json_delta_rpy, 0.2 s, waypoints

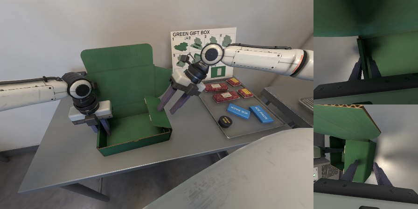R 421 -225 101, 11 50 -86, -18 -84 -51, 59. L 484 40 19, 0 0 -100, -21 -98 0, 24. Base. Head -27 47. Camera 140 -36 492, 61 -31 -73, -46 -89 0

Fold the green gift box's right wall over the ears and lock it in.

{"right": {"position": {"x": 3.6, "y": 14.1, "z": -8.6}, "rotation": {"roll": -3.6, "pitch": 0.9, "yaw": 0.0}, "grip": 0.45}, "left": {"position": {"x": 0.7, "y": 0.3, "z": -0.2}, "rotation": {"roll": 0.1, "pitch": -0.1, "yaw": 0.0}}, "base": {"forward": -0.1, "left": 0.0, "turn_left": 0.0}, "head": {"pan": -0.2, "tilt": -0.2}}
